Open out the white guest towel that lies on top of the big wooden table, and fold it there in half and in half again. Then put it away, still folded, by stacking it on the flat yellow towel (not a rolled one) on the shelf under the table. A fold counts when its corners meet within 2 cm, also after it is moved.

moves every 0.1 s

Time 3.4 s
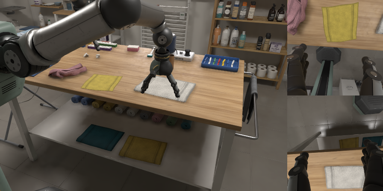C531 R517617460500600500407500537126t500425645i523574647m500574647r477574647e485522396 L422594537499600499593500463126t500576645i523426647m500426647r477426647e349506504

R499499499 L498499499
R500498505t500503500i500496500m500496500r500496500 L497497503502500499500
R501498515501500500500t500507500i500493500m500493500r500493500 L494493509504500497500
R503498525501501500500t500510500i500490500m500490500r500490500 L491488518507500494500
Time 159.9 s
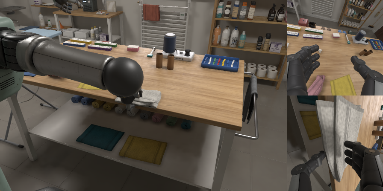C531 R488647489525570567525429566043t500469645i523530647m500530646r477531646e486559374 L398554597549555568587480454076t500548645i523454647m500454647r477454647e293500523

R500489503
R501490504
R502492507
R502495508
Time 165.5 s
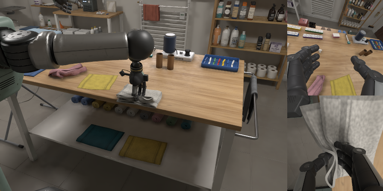C531 R491647499502600506536494593005t500484646i523506648m500508648r477506647e495555424 L398554597549555568587480454076t500548645i523454647m500454647r477454647e293499523

Ri500496499m500495499r500496500
R500497502497500501500t500507498i500496498m500496498r500498499
R503490508492500503500t500511496i500494497m500494497r500496497e493488533
R505486514489500504500t500513495i500493497m500493497r500495497e490480544
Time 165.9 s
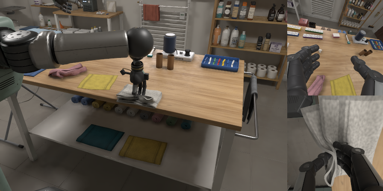C531 R492645500500600500536500593004t500484646i523504647m500506648r477503647e494553430 L398554596549555568587480454076t500548645i523454647m500454647r477454647e293499523

R506484518489500504500m500493497r500496498e485480550
R506485521491500503500e482483549
R508486524495500501500e480484545
R510488526497500500500e477486544
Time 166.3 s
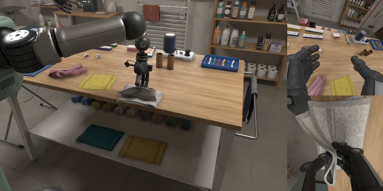C531 R495639509495599487535514592003t500485646i523501646m500506648r477502646e487545450 L398554597548555568587480454076t500548645i523454647m500454647r477454647e293499523

R511490528498500501500e473489545
R511493529500500500500i500497498e472495544
R511495530502500498500
R510498529504500497500
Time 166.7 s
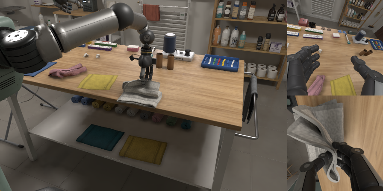C531 R500637522495599486535515592003t500485646i523501646m500506648r477502646e476542466 L398554597549555568587480454076t500548645i523454647m500454647r477454647e293499523

R510500529506500497500
R509501526507500497500
R508500522506500498500
R505500513504500499500
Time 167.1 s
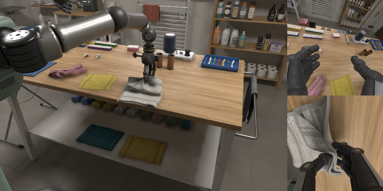C531 R505637534498600494536506593003t500485645i523502646m500507648r477502646e470546474 L398554597549555568587480454076t500548645i523454647m500454647r477454647e293499523

hold
hold
R498499498500500499500
hold
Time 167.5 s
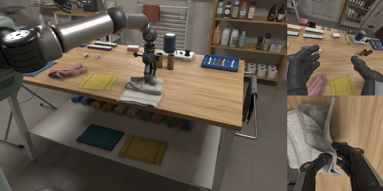C531 R506637536499600496536504593003t500486645i523502646m500507648r477502646e470547475 L398554597549555568587480454076t500548645i523454647m500454647r477454647e293499523

hold
hold
hold
R498499496
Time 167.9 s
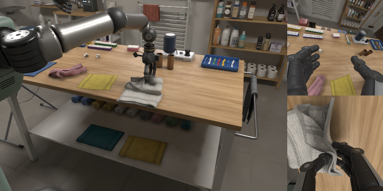C531 R505637536499600496536504593003t500486645i523502646m500507648r477502646e470547475 L398554597549555568587480454076t500548645i523454647m500454647r477454647e293499523

hold
hold
hold
hold
R499497501500506500500
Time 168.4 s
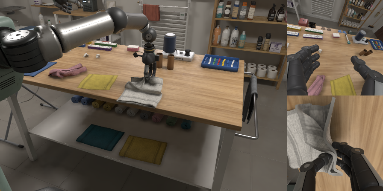C531 R505637536499600496536504593003t500486645i523502646m500507648r477502646e470546474 L398554597549555568587480454076t500548645i523454647m500454647r477454647e293499523

R500496503501512500500
R500495505501515499500
R501494505501516499500
R501495505501517499500
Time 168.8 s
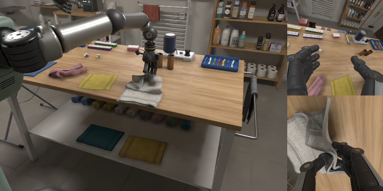C531 R506636538499600497555503584003t500486645i523502646m500507648r477502646e467549478 L398554597549555568587480454076t500548645i523454647m500454647r477454647e293499523

R500495505501517499500e487508513
R500494505501516499500e486507512
R501494504501516499500e486508511
R500495504501517499500e488508510
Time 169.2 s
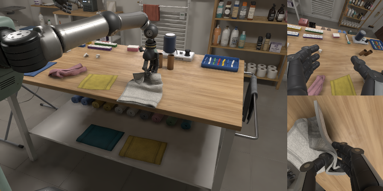C531 R508634542499600499574502567003t500486645i523502646m500507648r477502646e462552482 L398554597549555568587480454076t500548645i523454647m500454647r477454647e293499523

R500495504501516499500e490507508
R500496503501514499500e493504505
R499497502501511499500e503491497
hold
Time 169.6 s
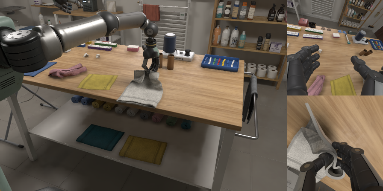C531 R508633544500600500587500550003t500486645i523502646m500507648r477502646e461551483 L398554597549555568587480454076t500548645i523454647m500454647r477454647e293499523

R498498497500502500500
Re498500501
hold
hold
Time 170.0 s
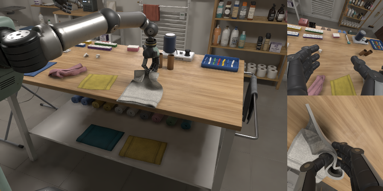C531 R508632544500600500588500548003t500486645i523502646m500507648r477502646e461549482 L398554597549555568587480454076t500548645i523454647m500454647r477454647e293499523

hold
hold
hold
hold
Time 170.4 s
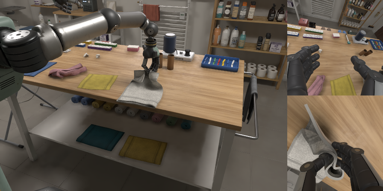C531 R508632544500600500588500548003t500486645i523502646m500507648r477502646e461549482 L398554597549555568587480454076t500548645i523454647m500454647r477454647e293499523

hold
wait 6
R499501499501492499500e494512505
R500504501501485499500
R499506502501482499500
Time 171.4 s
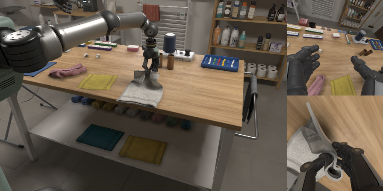C531 R509634545501600501582499558003t500486645i523502646m500507648r477501646e460551483 L398554597549555568587480454076t500548645i523454647m500454647r477454647e293499523

R500505503501481499500e498506502
R500505502501481499500e496510505
R500506502501481498500e495511504
R500507503502482498500e496513504
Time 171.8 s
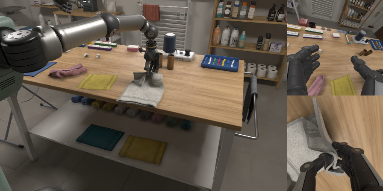C531 R510636547502600503561497579003t500486645i523502646m500507648r477501646e460553484 L398554597549555568587480454076t500548645i523454647m500454647r477454647e293499523

R500507503502483499500e494516505
R501510505502486499500e492519505
R501512506503489498500e493519503
R500513505503491498500e499512501
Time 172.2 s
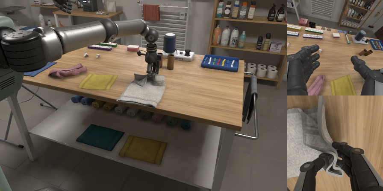C531 R511642550503600506543493590003t500486645i523502646m500507648r477501645e458560486 L398554597549555568587480454076t500548645i523454647m500454647r477454647e293499523

R501511504503492499500e497515501
R500506501502495499500e495514502
Re497506501
hold
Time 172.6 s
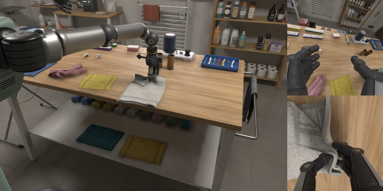C531 R512645552504599509535490593003t500486645i523502646m500507648r477501645e457564486 L398554597549555568587480454076t500548645i523454647m500454647r477454647e293499523

hold
hold
hold
R498498498i500497499e502497499
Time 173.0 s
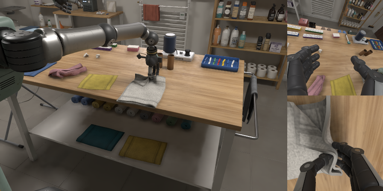C531 R512645552504599509536490593003t500486645i523502646m500507648r477501645e457564486 L398554597549555568587480454076t500548645i523454647m500454647r477454647e293499523

R498497498t500504498i500504500m500499498r500506501e505492496
Rt500492500i500515501m500511499r500518502
Rt500485500i500519500m500514498r500523501
R498498498t500483500i500523500m500515499r500517500
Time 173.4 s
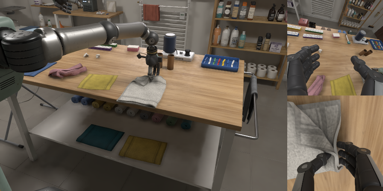C531 R512645552504599509536490593021t500479645i523516646m500517647r477518647e458561485 L398554597549555568587480454076t500548645i523454647m500454647r477454647e293499523

Rt500488500i500516500m500514500r500513500
Rt500494500i500509500m500509500r500508500
hold
Rm500501500
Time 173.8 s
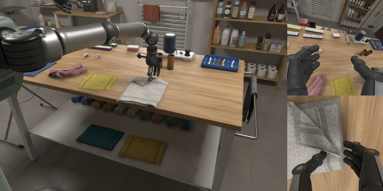C531 R512644553504599509536490593040t500470645i523528646m500528647r477528647e458561485 L398554597549555568587480454076t500548645i523454647m500454647r477454647e293499523

hold
R498498497
R498498496
hold
R497498497
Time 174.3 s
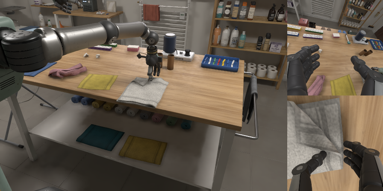C531 R512644552504599509536490593040t500470645i523528646m500528647r477528647e459561485 L398554597549555568587480454076t500548645i523454647m500454647r477454647e293499523

hold
hold
R498499497
hold
hold
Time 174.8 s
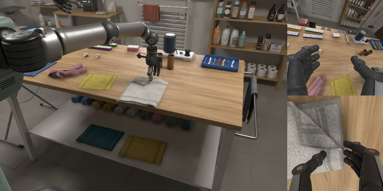C531 R512644552504599509536490593040t500470645i523528646m500528647r477528647e459561485 L398554597549555568587480454076t500548645i523454647m500454647r477454647e293499523

hold
hold
R498500496503494499500e515488489
R497500495507487499500e533480474
R497497495509485498500
